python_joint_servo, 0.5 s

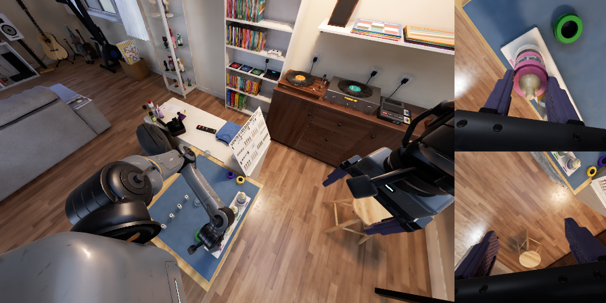R joints 150 -7 -130 86 -43 63 -172, 461 47 1425, 0 0 -100, 0 100 0, 94. L joints 26 43 -83 121 -76 -58 149, 166 160 903, 0 0 -100, 13 99 0, 46. Torso joints 774. Base. Camera 191 66 1737, 25 53 -81, 91 -42 0
right.servo_j([2.621, -0.120, -2.267, 1.497, -0.755, 1.094, -3.003])
right.gripper.move(0.094)
left.servo_j([0.448, 0.751, -1.442, 2.119, -1.320, -1.020, 2.606])
left.gripper.move(0.046)
torso.move(0.774)
base.move(0.000, 0.000, 0.000)

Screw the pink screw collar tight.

right.servo_j([2.623, -0.120, -2.268, 1.497, -0.756, 1.095, -3.004])
left.servo_j([0.435, 0.755, -1.447, 2.095, -1.261, -1.025, 2.546])
left.gripper.move(0.036)
